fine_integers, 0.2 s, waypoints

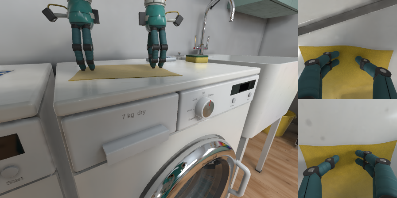R 534 -299 23, 0 0 -100, -95 31 0, 39, tips 0 -29 145, 12 27 146, -12 27 146. L 599 -116 23, 0 0 -100, 95 -32 0, 39, tips 0 28 145, 12 -27 147, -12 -27 147. Camera 170 -50 64, 79 -50 -36, -53 -85 0
53413,-29902,2277,18372,-25442,12,3887,0,-2865,14511,1151,2732,14619,-1151,2732,14619,59920,-11601,2271,25530,18273,-27,3876,0,2840,14530,1151,-2746,14667,-1152,-2746,14667

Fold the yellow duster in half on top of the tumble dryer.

53359,-29994,1477,18373,-25443,38,3930,0,-2895,14518,1152,2767,14626,-1151,2767,14626,59922,-11607,1471,25522,18263,5,3867,0,2851,14593,1151,-2776,14699,-1151,-2776,14699
